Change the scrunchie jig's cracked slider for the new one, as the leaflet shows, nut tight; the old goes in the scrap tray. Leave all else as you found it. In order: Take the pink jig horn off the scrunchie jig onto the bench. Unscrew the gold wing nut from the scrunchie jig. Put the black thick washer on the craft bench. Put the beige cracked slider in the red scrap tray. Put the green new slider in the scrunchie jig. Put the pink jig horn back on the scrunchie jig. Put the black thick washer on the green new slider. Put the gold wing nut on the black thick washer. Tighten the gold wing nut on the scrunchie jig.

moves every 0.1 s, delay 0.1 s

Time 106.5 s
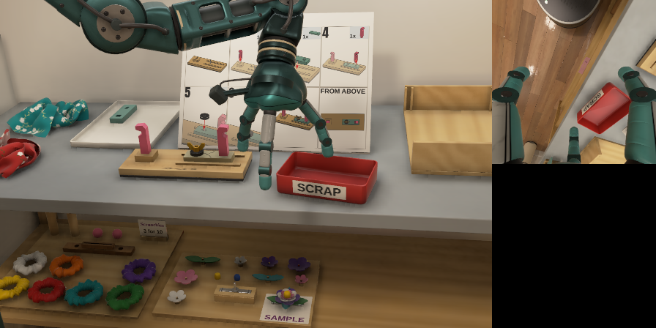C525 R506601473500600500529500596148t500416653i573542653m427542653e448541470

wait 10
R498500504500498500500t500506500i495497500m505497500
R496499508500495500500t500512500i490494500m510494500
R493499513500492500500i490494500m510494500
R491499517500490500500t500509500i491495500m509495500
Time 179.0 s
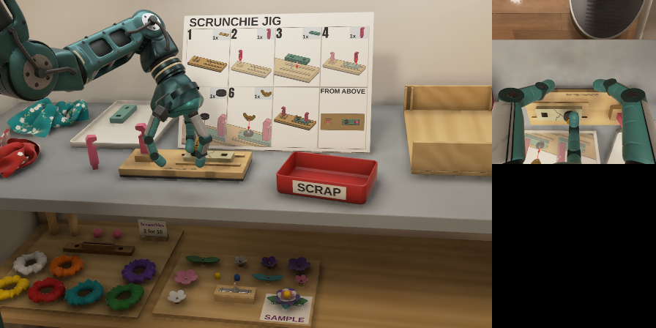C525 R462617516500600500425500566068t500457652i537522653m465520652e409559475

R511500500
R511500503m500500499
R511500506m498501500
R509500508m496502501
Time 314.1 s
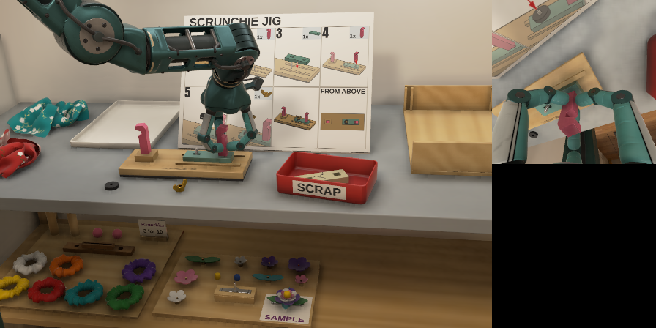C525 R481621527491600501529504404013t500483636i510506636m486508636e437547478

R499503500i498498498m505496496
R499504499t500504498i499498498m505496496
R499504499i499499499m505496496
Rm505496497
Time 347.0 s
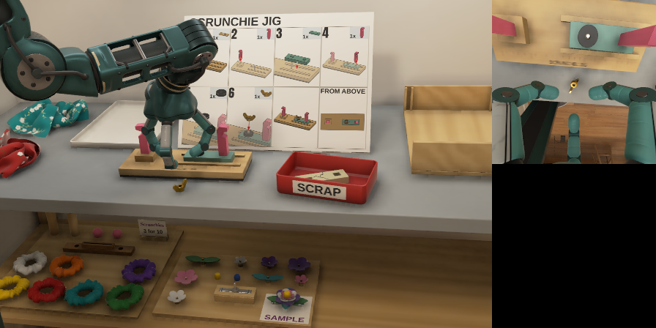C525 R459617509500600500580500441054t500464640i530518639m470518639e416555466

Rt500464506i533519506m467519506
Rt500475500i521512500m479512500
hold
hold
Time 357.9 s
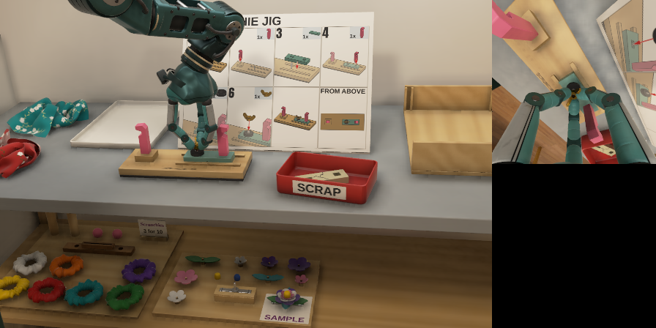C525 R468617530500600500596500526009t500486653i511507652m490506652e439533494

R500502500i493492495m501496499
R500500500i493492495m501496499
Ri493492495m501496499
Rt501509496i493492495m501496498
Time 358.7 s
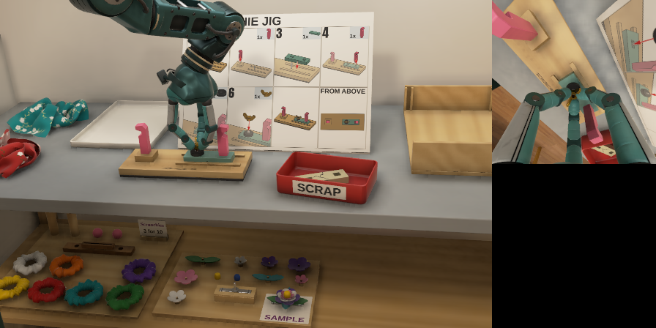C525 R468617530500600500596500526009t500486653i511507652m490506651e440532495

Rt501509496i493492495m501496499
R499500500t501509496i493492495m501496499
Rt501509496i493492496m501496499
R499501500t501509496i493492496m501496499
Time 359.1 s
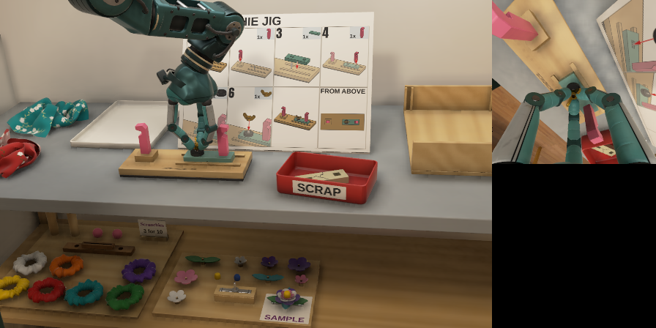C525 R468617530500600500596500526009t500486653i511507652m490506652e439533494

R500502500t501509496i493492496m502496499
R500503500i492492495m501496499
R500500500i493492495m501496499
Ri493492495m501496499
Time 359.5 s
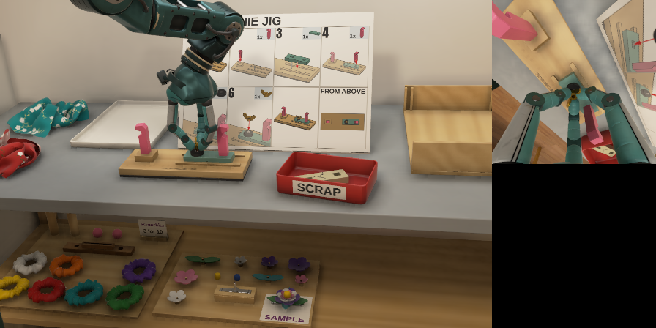C525 R468617530500600500596500526009t500486653i511507652m490506652e440532495

Rt501509496i493492495m501496499
Rt501509496i493492496m501496499
Rt501509496i493492496m501496499
Rt501509496i493492496m501496499
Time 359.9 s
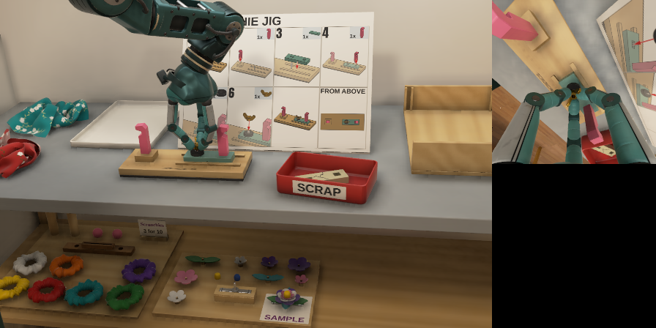C525 R468617530500600500596500526009t500486653i511507652m490506652e439533494

Rt501509496i492492495m501496498
R499501500t501509496i492492495m501496498
Rt501509496i492492495m501496499
R498501501t501509496i492492495m501496499
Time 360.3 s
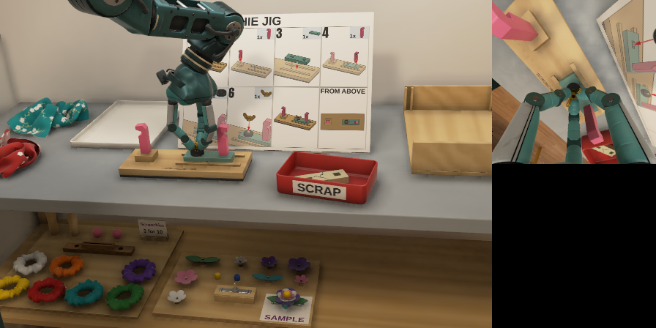C525 R467617530500600500596500526009t500486653i511507652m490506651e439533494

Rt501509496i493492495m501496499
Rt501509496i493492495m502496499
R499499500i492492495m502496499
R499500499i492492495m502496499
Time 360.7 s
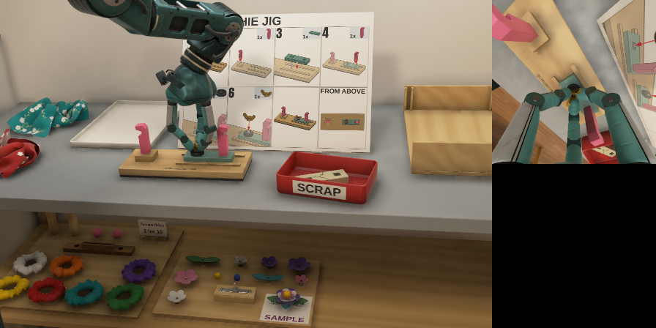C525 R467617530500600500596500526009t500486653i511507652m490506652e439533494

R499501498i492492495m502496498
Rt501508496i492492495m501496498
R500502498t501508496i492492495m501496498
R501502498t501508496i492492495m501496499
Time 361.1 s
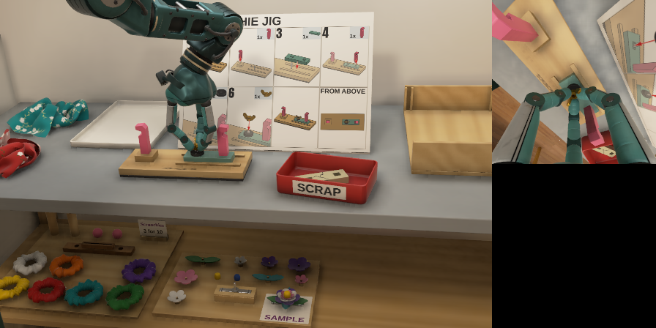C525 R467617530500600500596500526009t500486653i512507652m490506652e439533494

Rt501508496i492492495m501496499
R502501499t501508496i492492495m501496499
Rt501508496i492492495m501496499
R502501500t501509496i492492495m501496499
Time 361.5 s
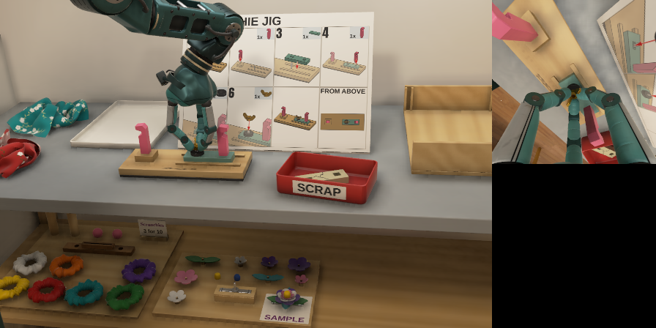C525 R467617530500600500596500527009t500485653i511507652m491505652e440532495

R501501501t501509496i492492495m501496499
Rt501509496i492492495m501496499
R500501501t501509496i493492495m501496499
Rt501509496i493492495m501496499
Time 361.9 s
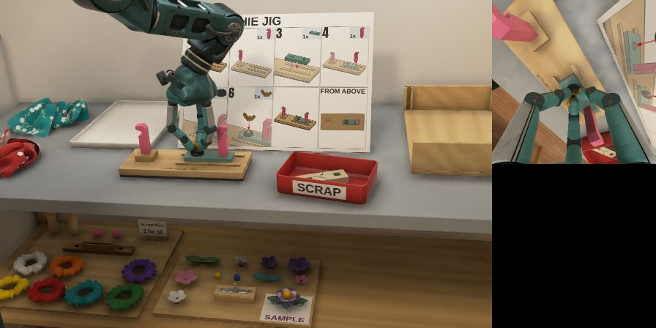C525 R467617530500600500596500527009t500485653i511506652m490506652e440531495

R499501501t501509496i493492495m501496498
R499501500t501509496i493492495m501496498
Rt501509496i493493495m501496498
R500501499i493492495m502496499
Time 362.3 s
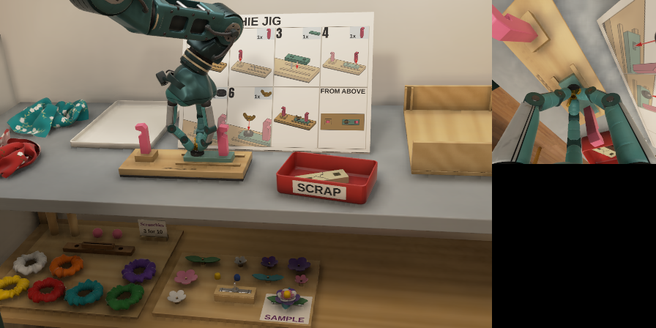C525 R467617530500600500596500526009t500486652i511506652m490506651e440532495

Rt501508496i493492495m502496499
Rt501508496i493492495m502496499
Ri493492496m501496499
Ri492492496m501496499
Ri492492496m501496499
Ri492492495m501496499
Ri492492495m501496499
Ri492492495m501496499
Ri492492495m501496499
Ri492492495m501496499
R500501499500502500500i492492495m501496499
R500501499500505500500i492492495m501496499
R500501499500508500500t501508497i492492495m501496499
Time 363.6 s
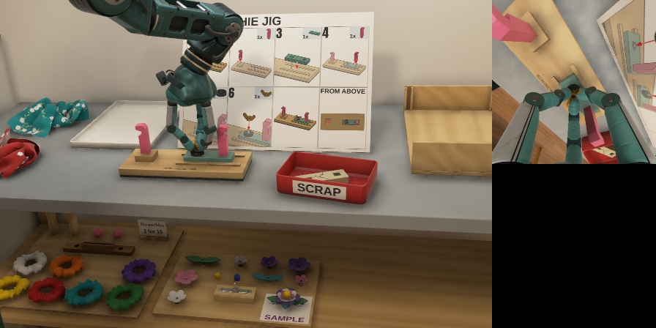C525 R467617530500600500597500525009t500486652i511507652m490506652e439533494

R500500499499512500500t501508497i492492495m501496499
R500501499499515500500i492492495m501496499
R500501499500517500500t501508496i492492495m501496498
R500501499500517500500t501508496i492492495m501496498
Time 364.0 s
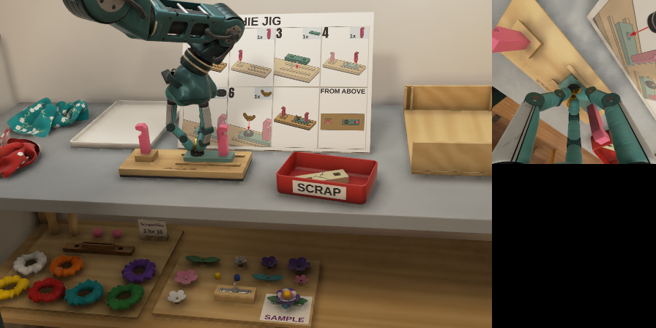C525 R467617530500600499600500509009t500486653i511507652m490506652e438535492

R500501499500517500500t501509496i492492495m501496499
R500501499500518500500t501508496i492492495m501496499
R500501499500518500500t501508496i492492495m501496499
R500501499500518499500t501508496i492492495m501496499
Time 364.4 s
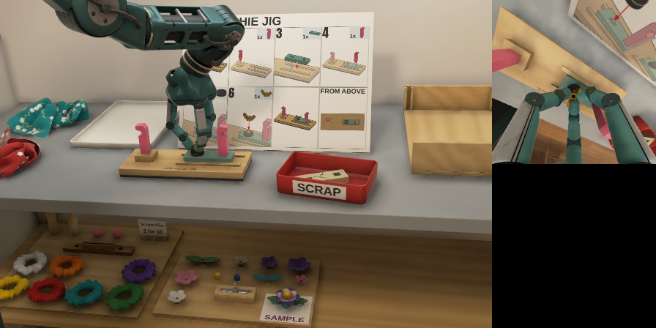C525 R467617530500600500598500483009t500486653i511507652m490506652e436539488

R500500499500517499500i492492495m501496499
R500501499500517500500i492492495m501496499
R500501499500518500500i492492495m501496499
R500501499500518500500i492492495m501496499
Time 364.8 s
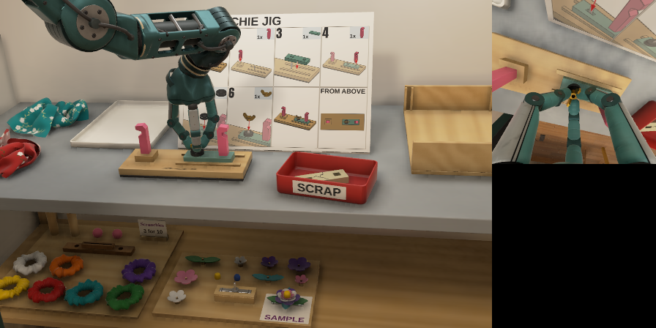C525 R467617530500600499591500458009t500486652i511506652m490506652e432543483

R500501499500517500500i492492495m501496499
R500501499500516500500i492492495m501496499
R500501499500515499500i492492495m501496499
R500501499500513499500i492492495m501496499
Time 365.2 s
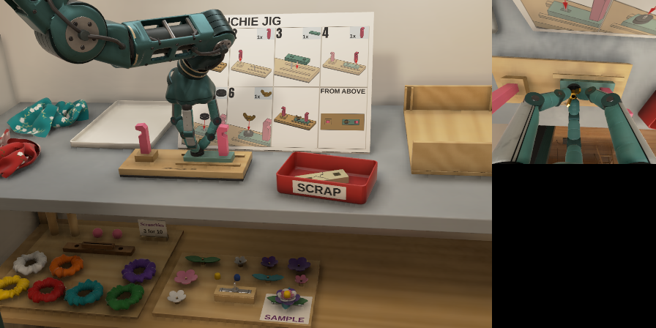C525 R467617530500600499577500436009t500485652i511506652m490506652e429547480

R500501499500509500500t501509496i493492495m501496498
R500501499500505500500t501509496i493492495m501496498
Ri492492495m501496499
R500501499500501500500t501509496i493492495m501496499
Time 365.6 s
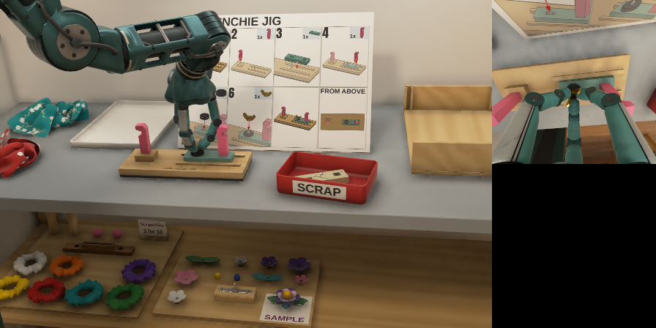C525 R467617530500600500566500425009t500485652i511506652m490506651e426549478

Rt501509496i493492495m501496499
Rt501509496i493493495m501496499
Rt501509496i493492495m501496499
Rt501509496i493492495m501496498
Rt501509496i493492495m501496498
Rt501509496i493492495m501496499
Rt501509496i493492495m501496499
R500500499t501509496i493492495m501496499
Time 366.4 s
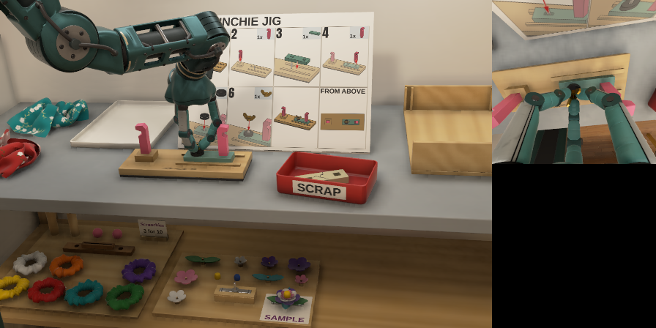C525 R467617530500600500566500425009t500485652i511507652m490506652e426549478

R500499500t501509496i493492495m501496499
Rt501509496i493492495m501496499
R501498500t501508496i492492495m501496499
Rt501508496i492492495m501496498
Rt501509496i493492495m501496498
Rt501509496i493492495m501496498
Rt501509496i493492495m501496499
Rt501509496i493492495m501496499
Rt501509496i493492495m501496499
Rt501509496i493492495m501496499
Ri493492496m501496499
Rt501509496i493492495m502496498
Rt501509496i493493495m502496498
Rt501509496i493493495m502496498
Rt501509496i493493495m501496499
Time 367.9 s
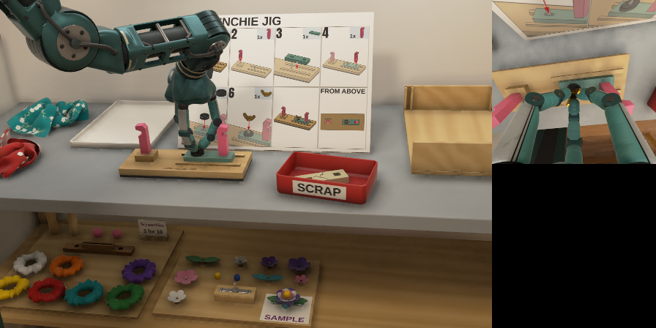C525 R467617530500600499566500425010t500485653i511507652m490506652e426549478

Rt501509496i493493495m501496499
Rt501509496i493493496m501496499
Rt501509496i493493496m502496499
Ri493493496m501496499
Rt500504498i497497498m501498499
Rt500499500i500500499m500500499
Ri501501500m499501500
R500499500t500499500i501501500m498501500
Rt500498500i502501500m497501500
Rt500497499i503502500m497502500
Rt500491499i509505500m491505500
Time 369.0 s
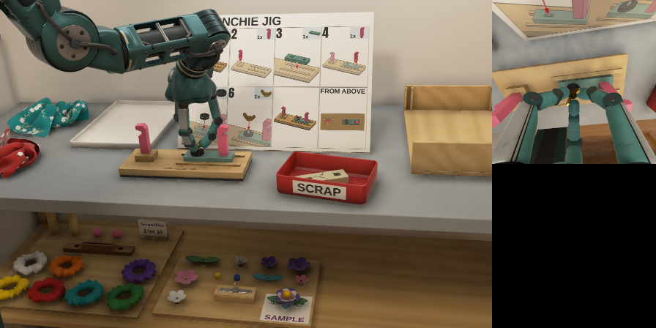C525 R467617530500600500566500425014t500482653i513507652m488507652e426549478

Rt500487499i513508500m487508500
Rt500484500i516509501m484510501
Rt500489500
Ri507504500
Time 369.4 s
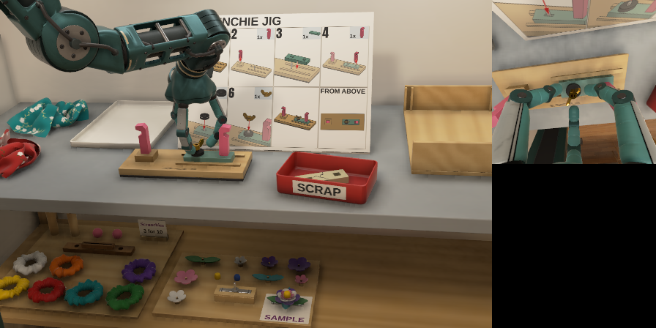C525 R467617530500600500566500425045t500467652i526515652m474515652e426549478

Rt500499500
hold
hold
R500500500500498500500
R500499501500494500500
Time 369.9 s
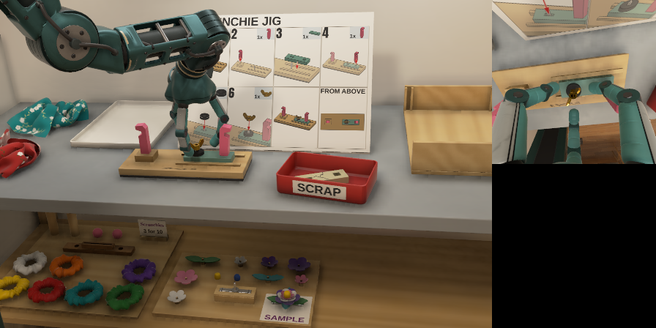C525 R467617530500600500566500425054t500464652i531518652m470517653e426549478

R501499501500491500500
R500499501500491500500
R500499502500493500500
R500499503500495500500
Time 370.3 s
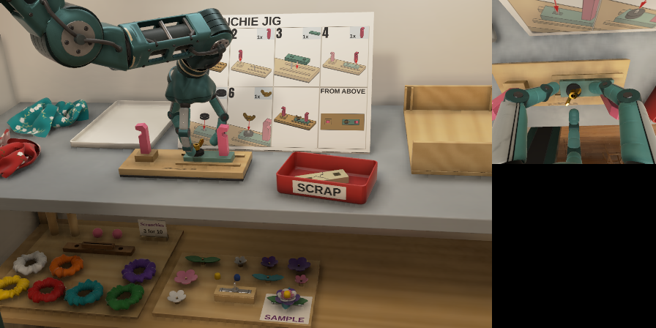C525 R467616530500600500574500433054t500465652i531518652m470517653e428547479

R501499504500497500500
R501498505
R502498505
R502498505
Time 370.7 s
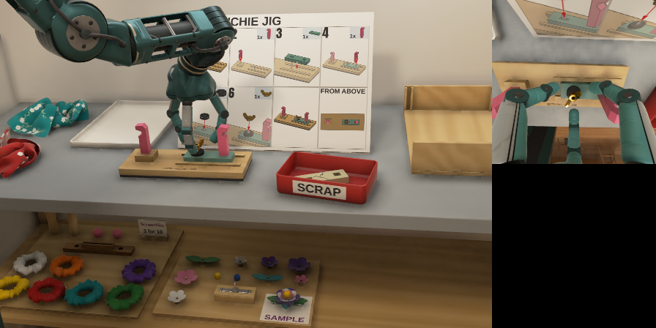C525 R467616532500600500577500436054t500465652i531518652m470517653e429546481

R501498505
R501499504
R500499503
R498499503
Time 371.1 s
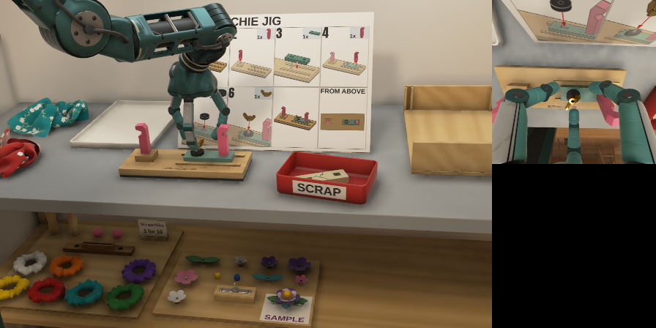C525 R468615534500600500577500436054t500465652i531518652m470517653e431545483

R496499503
R494500503
R494500505
R494500507
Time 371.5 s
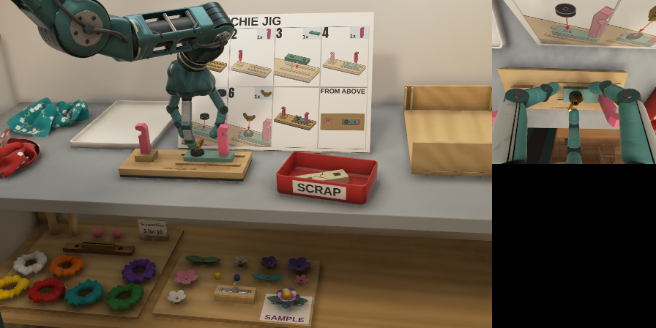C525 R466615535500600500577500436054t500465652i531518652m470518653e430545483

R494500509
R496500510
R499500511m502499499
R502500510
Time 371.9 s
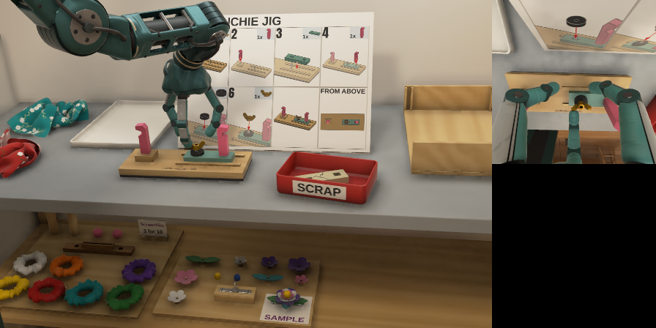C525 R464615538500600499577500436056t500465652i531518652m467519653e429544485

R505500509m504498499
R507499508m505497499
R508500506m506496498
R510500505m507496498
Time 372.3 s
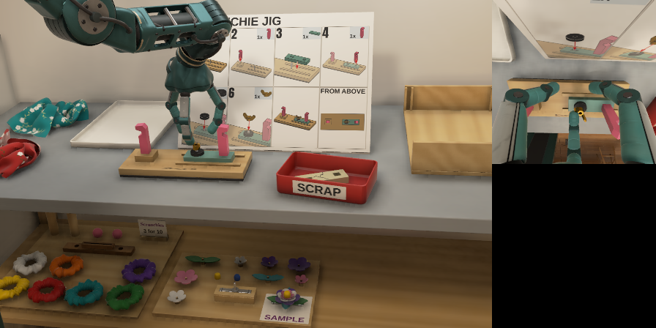C525 R466615542500600499577500436057t500465652i531518652m465520653e432541488

R511500502m508496498
R512500499m507496499
R511500495
R509500493
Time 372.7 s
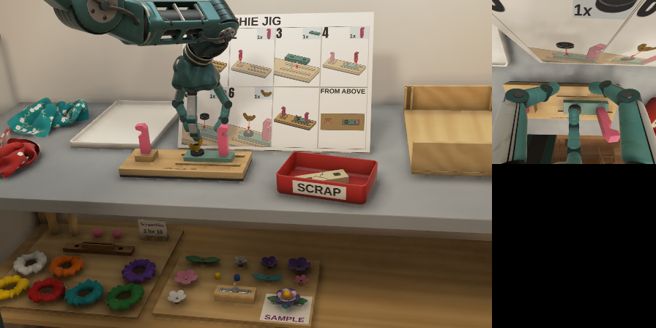C525 R469615543500600500577500436052t500465652i531518652m472516651e436538491

R506501491m499501501
R504501490m497502501
R502501490m495503502
R499501490m493504502
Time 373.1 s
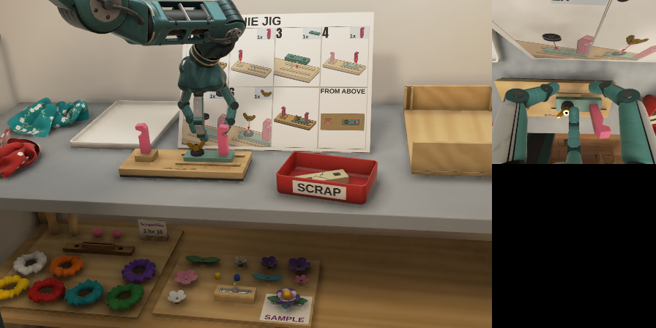C525 R472615540500600500577500436050t500465652i531518652m476514651e437538489

R497501491m492504502
R495502491m491505502
R493502492m491505502
R490502493m491505502
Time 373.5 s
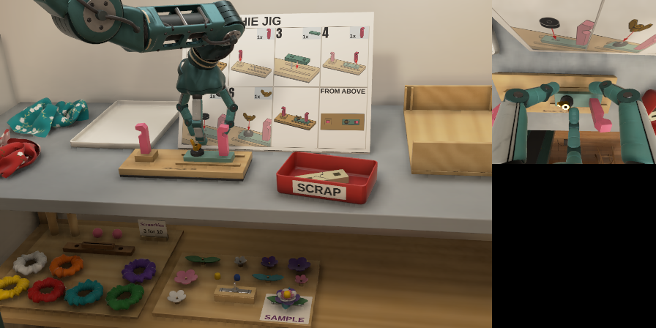C525 R471615537500600500577500436051t500465652i531518652m473515651e435541486

R489501496m492504502
R489500500
R490500503
R491500505m501499500
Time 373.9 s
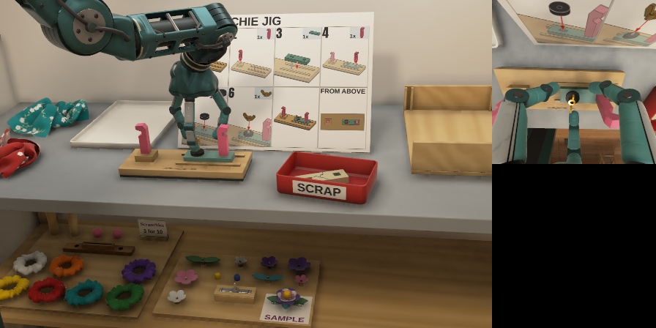C525 R468615535500600500577500436059t500465652i531518652m464521654e431544483

R494500507m503498499
R495500509m504498499
R497500510m505497499
R499500509m504498499
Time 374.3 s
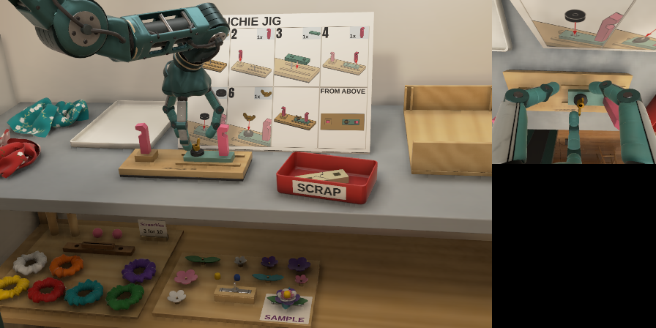C525 R464615537500600500577500436058t500465652i531518652m465520653e429545484

R502500509
R504500509
R506500507
R508500505
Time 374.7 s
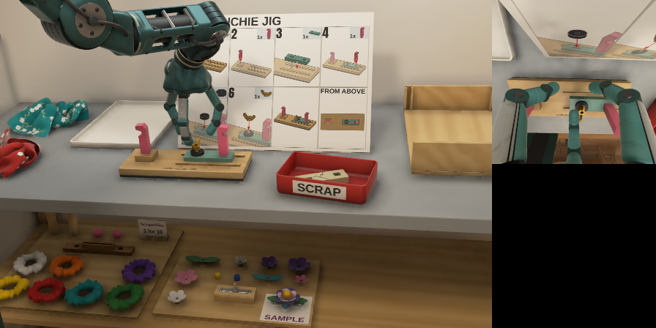C525 R465616541500600500577500436055t500465652i531518652m469518652e431542487

R510500503
R510500501
R510499499
R511500497
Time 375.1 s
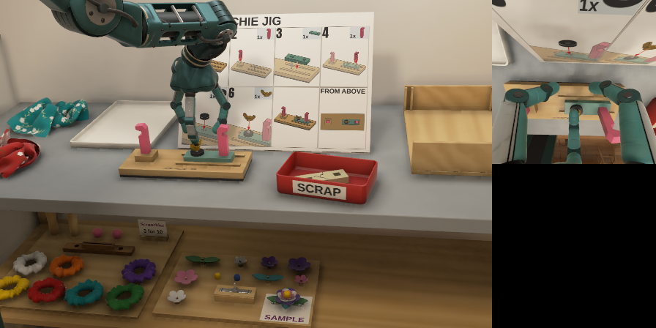C525 R468616543499600499577500436055t500465652i531518652m468518652e435538490

R511500495m502499500
R511500492
R507501490
R503501489
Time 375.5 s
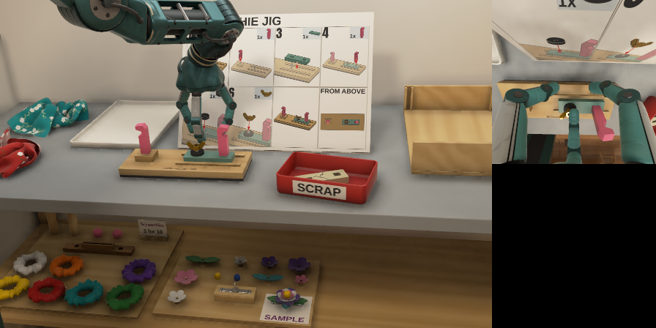C525 R471615541500600500577500436052t500465652i531518652m472516652e437537490

R499501488m496502501
R496501489
R493501491m494503502
R492501492m494504502
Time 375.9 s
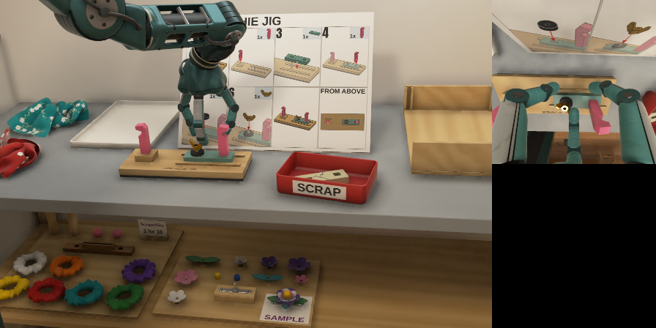C525 R472615537500600500577500436051t500465652i531518652m473516651e435540486

R491501494m493504502
R491500497m494504501
R492500499
R494500500
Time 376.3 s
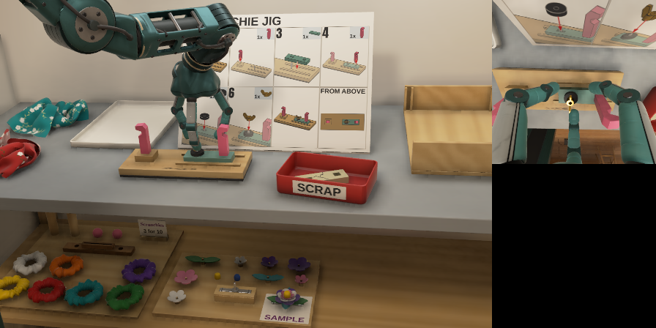C525 R469615535500600500577500436055t500465652i531518652m468518653e431544483

hold
R499500501m501499500
R500500501m502499499
Rm503498499
